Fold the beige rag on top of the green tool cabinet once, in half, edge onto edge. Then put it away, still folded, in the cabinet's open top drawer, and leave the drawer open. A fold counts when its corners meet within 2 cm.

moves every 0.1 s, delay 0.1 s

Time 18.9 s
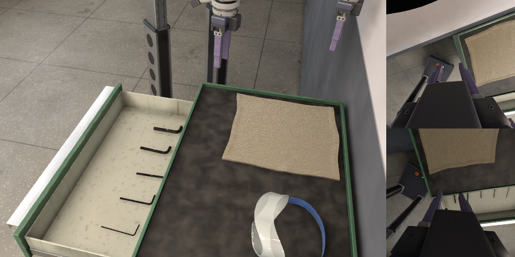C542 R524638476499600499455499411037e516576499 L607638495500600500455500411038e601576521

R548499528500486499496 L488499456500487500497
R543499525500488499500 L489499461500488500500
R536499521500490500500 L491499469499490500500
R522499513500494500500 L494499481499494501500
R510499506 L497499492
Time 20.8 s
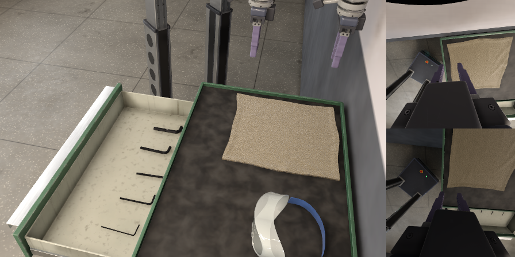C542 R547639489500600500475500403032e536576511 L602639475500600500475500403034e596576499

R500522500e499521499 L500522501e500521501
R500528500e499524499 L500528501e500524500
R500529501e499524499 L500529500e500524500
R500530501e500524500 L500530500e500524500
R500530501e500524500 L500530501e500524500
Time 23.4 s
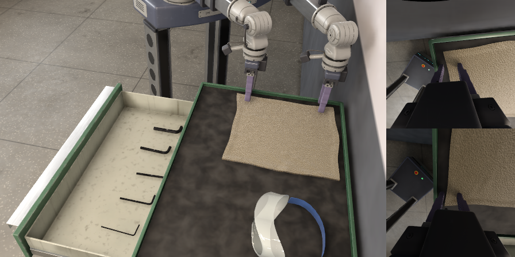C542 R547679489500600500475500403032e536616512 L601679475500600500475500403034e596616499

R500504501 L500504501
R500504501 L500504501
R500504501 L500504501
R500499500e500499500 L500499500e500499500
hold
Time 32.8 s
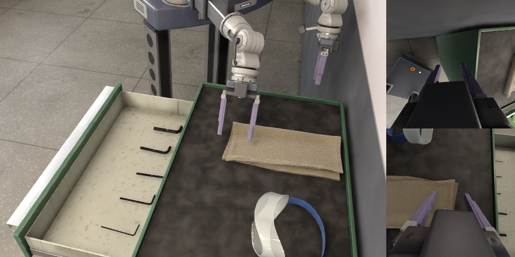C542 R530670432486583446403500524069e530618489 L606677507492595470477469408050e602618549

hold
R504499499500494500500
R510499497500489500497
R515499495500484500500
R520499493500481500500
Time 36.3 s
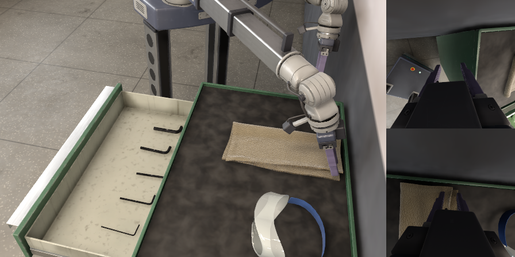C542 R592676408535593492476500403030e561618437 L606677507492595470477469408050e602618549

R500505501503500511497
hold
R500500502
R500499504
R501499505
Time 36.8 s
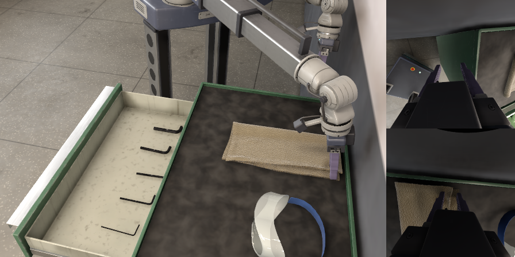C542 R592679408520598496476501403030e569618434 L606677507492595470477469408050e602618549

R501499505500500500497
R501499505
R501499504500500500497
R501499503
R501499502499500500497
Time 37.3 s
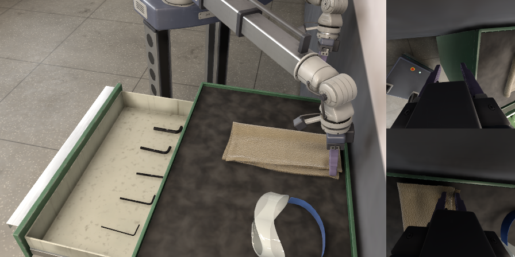C542 R592679411520598496476501403021e569618436 L606677507492595470477469408050e602618549

hold
R500498500499500498497
R500497499499500496500
R498496497499500494497
R498496495499500495500
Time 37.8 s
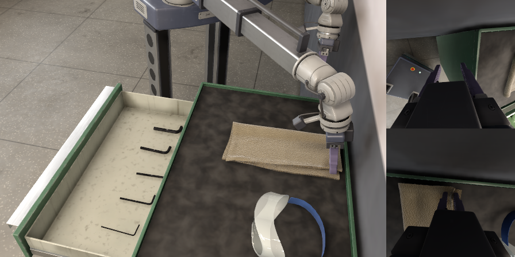C542 R593679411522597495476500403015e568618437 L606677507492595470477469408050e602618549

R498497495499500498497
R499499495
R499499498500500501497
hold
hold
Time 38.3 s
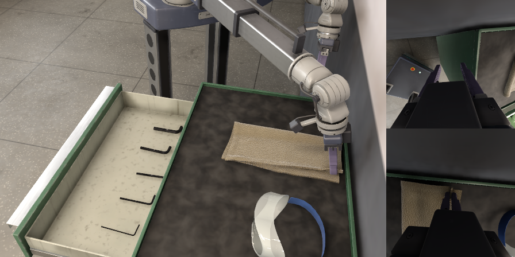C542 R592678408525597494476500403003e566618435 L606677507492595470477469408050e602618549

hold
hold
R500494501498500494500
R500489502497500487500
R499485502496500483500
R500483501496500483500
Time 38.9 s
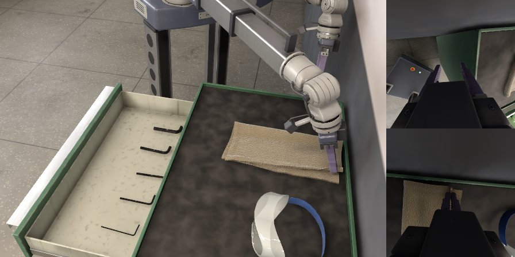C542 R592676409536593491476500403003e561618437 L606677507492595470477469408050e602618549

R500481500496500484500
R500482498496500485500
R499486495497500490500
R499493494
R499503494501500504500
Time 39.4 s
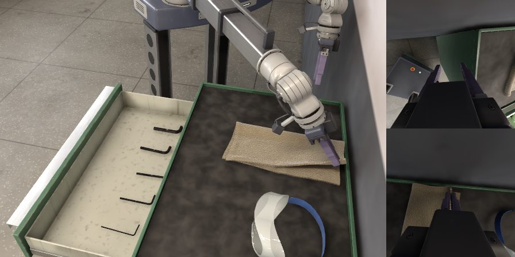C542 R592669407556582486476500403003e549618440 L606677507492595470477469408050e602618549

R499511495503500510500
R499515496503500514500
R499515498504500516500
R499514499504500517500
R500512499504500517500
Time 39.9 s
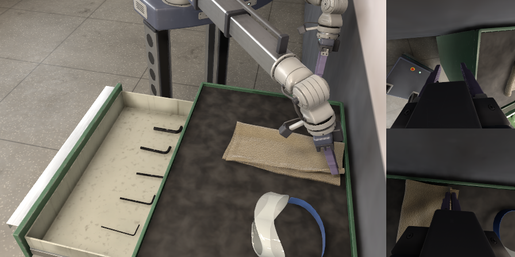C542 R591675405539592491476500403003e556618435 L606677507492595470477469408050e602618549

R500507500502500511500
R499502500501500505500
hold
hold
hold
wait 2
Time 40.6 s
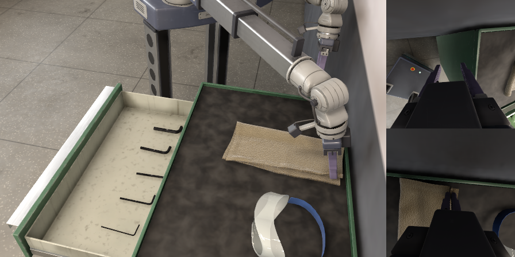C542 R591678405527596493476500403003e564618432 L606677507492595470477469408050e602618549

R500499500500500500509
R500499500500500501519
R499499499499500501500
R499499498498500502500
R499499497497501502500
R499499496496501502500
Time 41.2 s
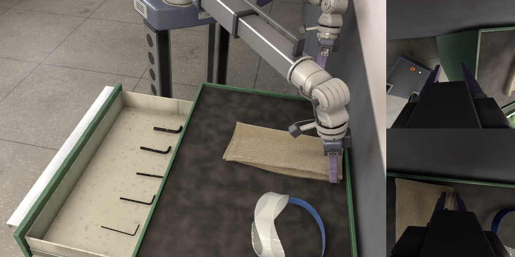C542 R591678404525597492476498403022e565618432 L606677507492595470477469408050e602618549

R499499495497501502500
R498499495497500503500
R498499495498500503500
R498499495498500502500
R498499495499501502500
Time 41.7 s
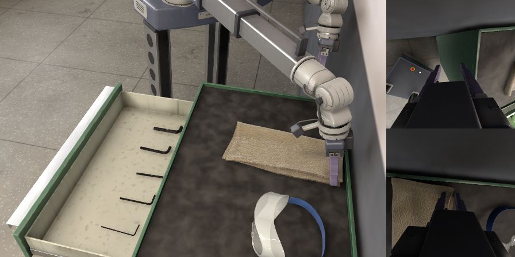C542 R590679401521597487475493403022e567618433 L606677507492595470477469408050e602618549

R499499495
R500499497500500501500
R499498498500500500500
R499495499499499493500
R499490500498499486500
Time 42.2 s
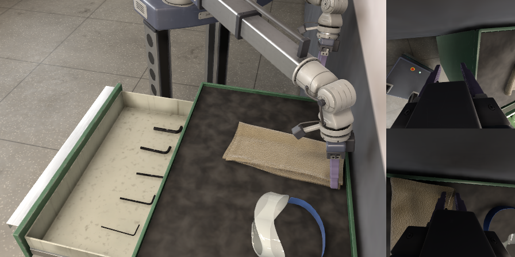C542 R590679399520597487475492404022e568618431 L606677507492595470477469408050e602618549

R499486502499499481500
R500484503501500481500
R497487504501507486500
R492491505499514492500
R486493509498518495500
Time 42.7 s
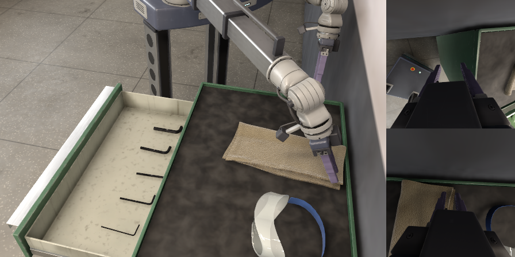C542 R589673400544588484469499405022e553618433 L606677507492595470477469408050e602618549

R481492511497519495500 L500499501
R477492513497520495500
R475492514497520495505
R472494515498520497500
R470496516499520498512
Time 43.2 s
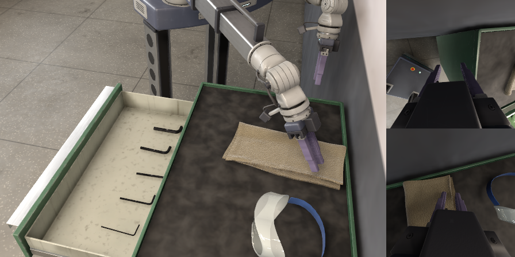C542 R578670406543583465439499421022e544618449 L606677507492595470477469408050e602618549

R468498517499520499500
R467498517500520500510
R466499518500521500500
R466499518500521500509
R465499519500520500500
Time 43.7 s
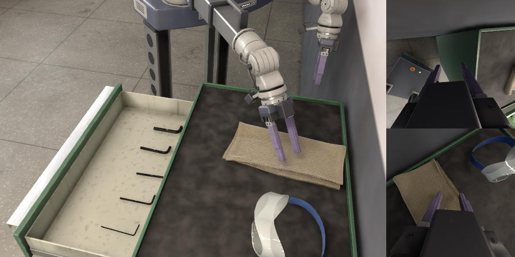C542 R562670414529583452415499448047e536618466 L606677507492595470477469408050e602618549

R465499519500520500509
R466499518500521500500
R468499517500521500507
R469499516500520500500
R470499516500520500503
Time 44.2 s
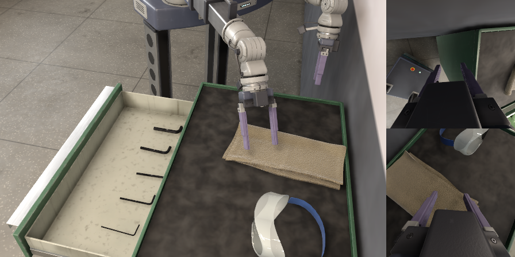C542 R545670423511583445402500481067e531618480 L606677507492595470477469408050e602618549

R473499515501520500500
R476499514501521500500
R479499512500521500500
R483498509500520500500
R489498506500517501500
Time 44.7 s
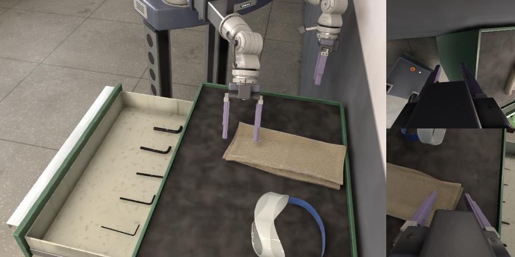C542 R532670430492583444401500516070e529618488 L606677507492595470477469408050e602618549

R495499502501513500500
R499499501500507500500
hold
hold
hold
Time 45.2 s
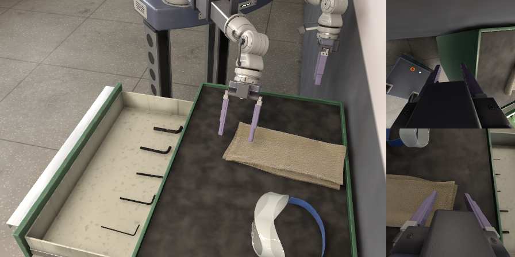C542 R530670431483583446405500531070e532618488 L606677507492595470477469408050e602618549

R501499500
hold
R500502500503500499500
R500508500508500497500
R501513499512501494500
R502515498516501493500
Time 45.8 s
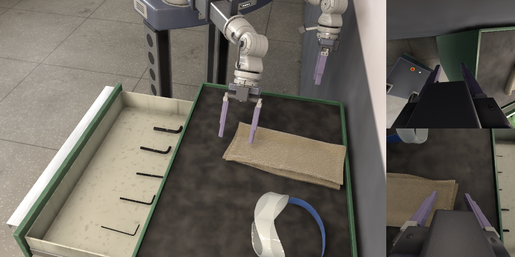C542 R530672430485586452405501531070e532618485 L606677507492595470477469408050e602618549

R501515498518501492500
R501513499518500492500
R500510500518500492500
R501507500518499492500
R500505500517499492500
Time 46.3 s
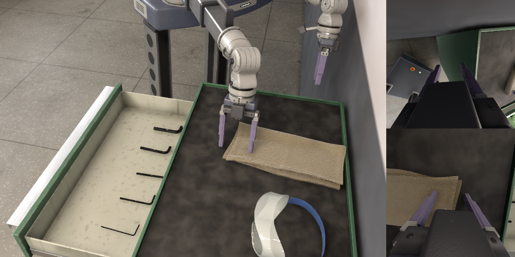C542 R531679430497598480405504532070e527618469 L606677507492595470477469408050e602618549

R500502501515499493500
R500500501511500496489
R501499500506500498500
R503499500502500500477
R505499499
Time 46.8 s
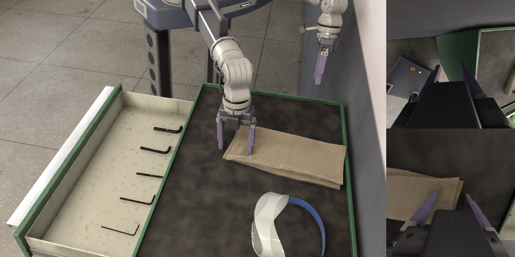C542 R531680429507600499406507532069e522618455 L606677507492595470477469408050e602618549

R507499498500500501466
R506499498
R506499498500500501490
R506499499500500501490
R506500498500500501490
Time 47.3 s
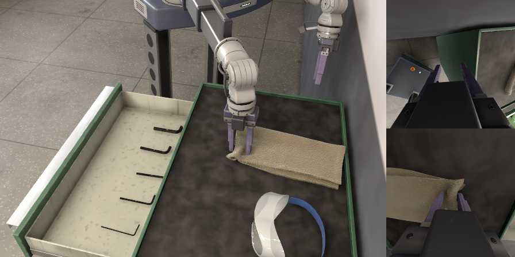C542 R534680429507600499406507532035e524618454 L606677507492595470477469408050e602618549

R507500498500500501490
R508500497500500501490
R507499498500500501490
R505500498500500501490
R504500499500500501490
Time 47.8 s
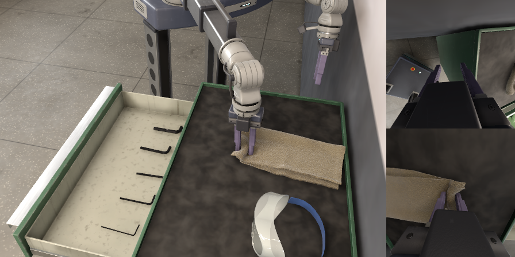C542 R537680428507600499406507532025e527618452 L606677507492595470477469408050e602618549

R504500499499500501490
R502500499500500501490
R501500500500500501492
R499500500500500501494
R499500500500500502494
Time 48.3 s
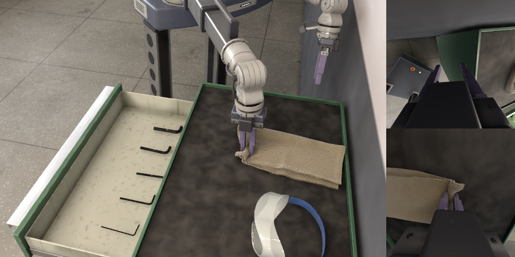C542 R539680427507600498406507532011e528618452 L606677507492595470477469408050e602618549

R499500500500500502494
R499500500500500502495
R499500500500500500500
R500499501499500496500
R501497501497500490500
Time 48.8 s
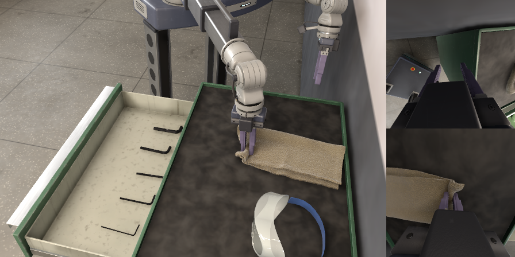C542 R539680427508600498406508532010e528618452 L606677507492595470477469408050e602618549

R501494501495500485500
R501490501494500482500
R501486501493501481500
R501483501493501481500
R500479501493501480500
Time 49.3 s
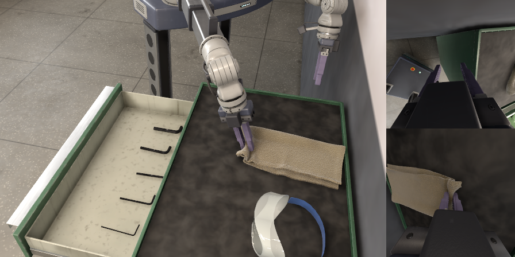C542 R539676427535593490412536530009e515618458 L606677507492595470477469408050e602618549

R499477501493500480500
R496474501493500480500
R494471502493500480500
R490469503493500480500
R486467505493500481500
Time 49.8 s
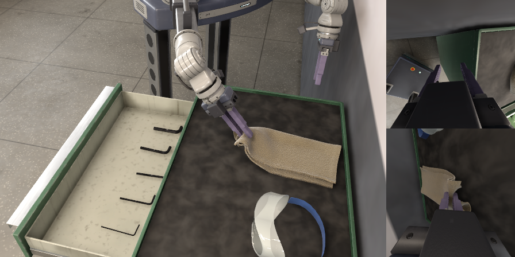C542 R538665428563575480429566525009e499618465 L606677507492595470477469408050e602618549

R479464507493501480500
R473463508494503481500
R465464510494506482500
R459465511493509484500
R454469512493513486500
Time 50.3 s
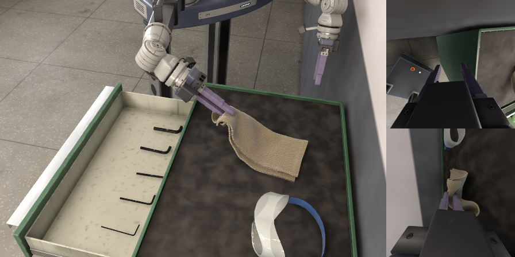C542 R524648431581549468455587519009e478618474 L606677507492595470477469408050e602618549

R451473512494515489500
R447479511496516491500
R444483510496517493500
R442489507497519496500
R443494505498520498500
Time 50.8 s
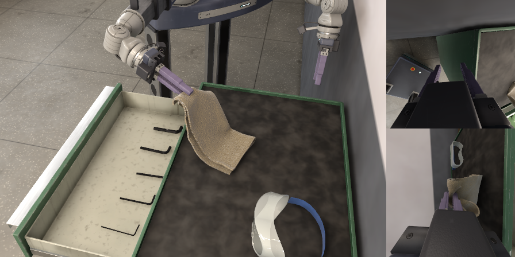C542 R497638437576532443475595520009e459618494 L606677507492595470477469408050e602618549

R445497502500520499500
R447498499500520500500
R450499494500521500500
R453499490500521500500
R458500485500521500500
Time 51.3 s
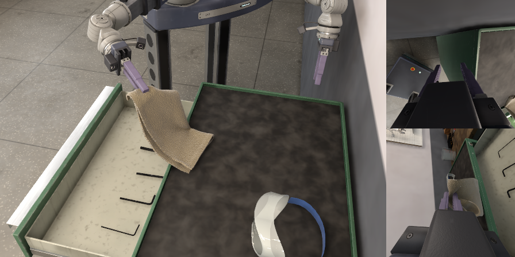C542 R470637436552531420484595526009e448618508 L606677507492595470477469408050e602618549

R460499481500521500500
R464498476500521500500
R467497471499521500500
R472493465497520500500
R475487461495520499500
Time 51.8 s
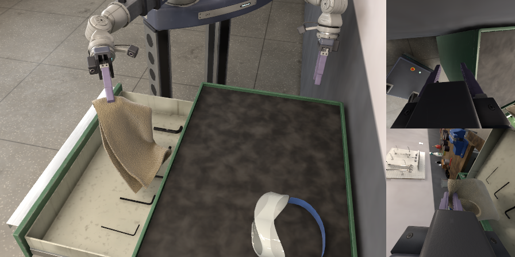C542 R451637424521530407493595529009e448618506 L606677507492595470477469408050e602618549

R478482456492519499500
R481479454491519500500
R484477450490518500500
R486476450489516500500
R490479457491512501500
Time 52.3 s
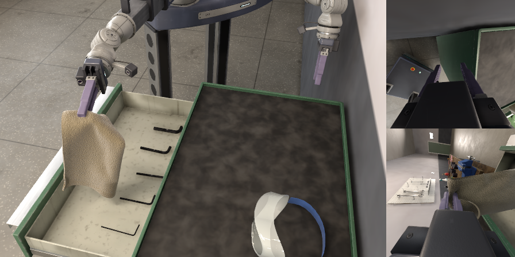C542 R441629401491517402501599517009e453618489 L606677507492595470477469408050e602618549

R493484467494509501500
R496488474495507501500
R496490478496505500500
R497492480497504500500
R497494482498503500500
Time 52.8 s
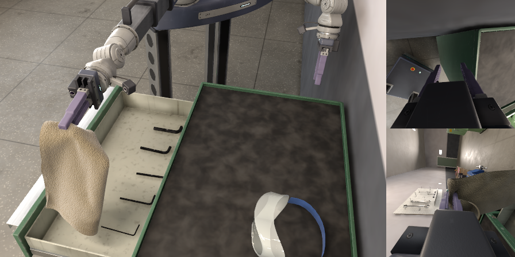C542 R437623385478507403501600507009e457618471 L606677507492595470477469408050e602618549

R498495484498502500500
R498495487
R499496493
R500497498499501500500
hold
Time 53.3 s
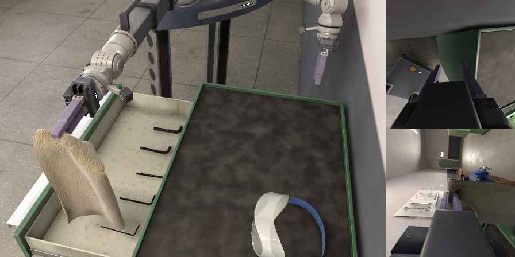C542 R436622378476506403501600506009e457618464 L606677507492595470477469408050e602618549

hold
hold
hold
hold
hold
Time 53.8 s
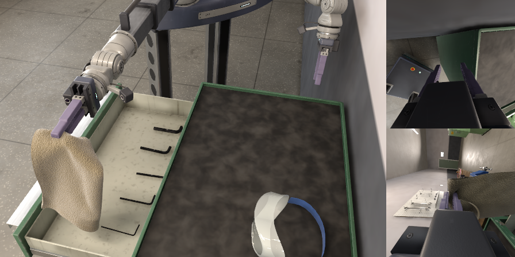C542 R436622378476506403501600506009e457618464 L606677507492595470477469408050e602618549

hold
hold
hold
hold
hold
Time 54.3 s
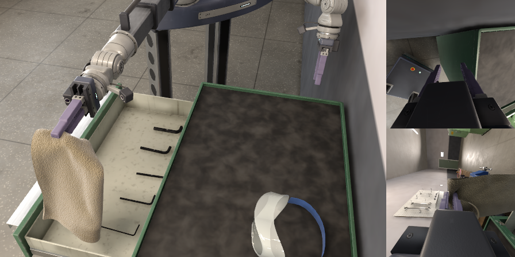C542 R436622378476506403501600506009e457618464 L606677507492595470477469408050e602618549

hold
hold
hold
hold
hold
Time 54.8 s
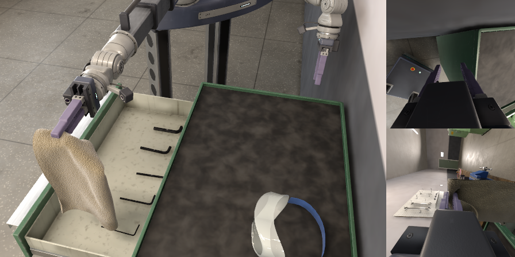C542 R436622378476506403501600506009e457618464 L606677507492595470477469408050e602618549

hold
hold
hold
hold
hold
